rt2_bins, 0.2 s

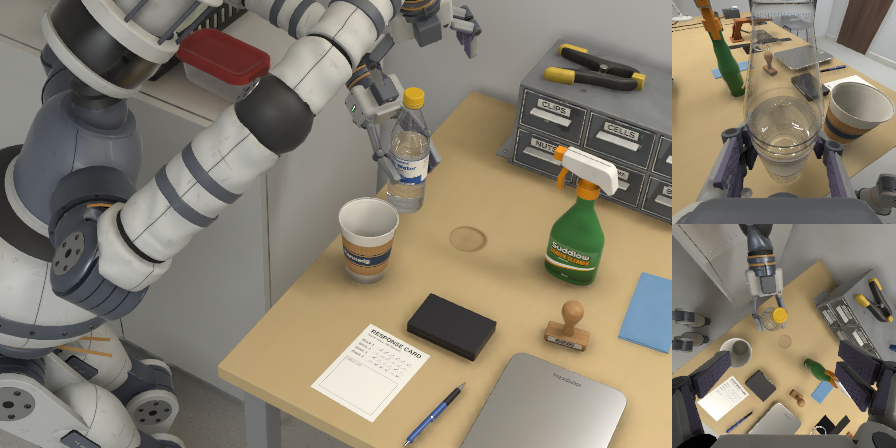R 511 7 344, 23 29 -93, 96 8 26, 120. L 525 64 116, 28 -82 -50, -95 -32 0, 58. Camera 96 -1191 1186, 18 72 -67, 97 -23 2

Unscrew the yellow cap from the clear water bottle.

0 128 128 128 128 128 128 0 128 128 129 128 128 128 153
